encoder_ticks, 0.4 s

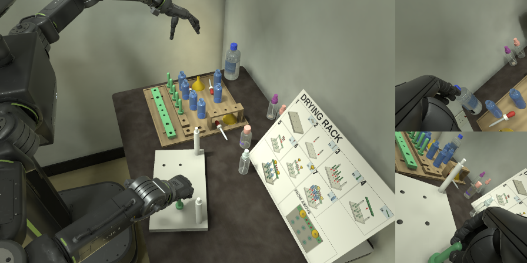R joints 104 91 -117 123 87 -37 -5, 432 -313 98, 6 7 -100, 81 57 9, 3, tips 12 31 104, 21 49 106, 5 45 105, -8 36 47, -19 35 43. L joints 99 59 -84 105 70 -69 50, 580 243 264, 10 -9 -99, -99 1 -10, 81, tips 13 10 103, 18 -89 104, 3 -90 105, -11 -90 102, -24 -88 86. Torso joints 632. Base. Camera 383 -762 875, 15 65 -75, 97 -24 -1
3229,3086,712,3442,3042,1630,1986,3,12,31,104,21,49,106,5,45,105,-8,36,47,-19,35,43,3173,2725,1089,3245,2840,1267,2620,81,13,10,103,18,-89,104,3,-90,105,-11,-90,102,-24,-88,86,632,0,0,2048

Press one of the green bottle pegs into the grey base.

3223,3085,708,3439,3040,1639,1982,0,15,41,101,18,39,102,5,44,105,-8,36,47,-18,35,43,3173,2724,1089,3244,2840,1267,2620,81,13,10,103,18,-89,104,3,-90,105,-11,-90,102,-24,-88,86,632,0,0,2048
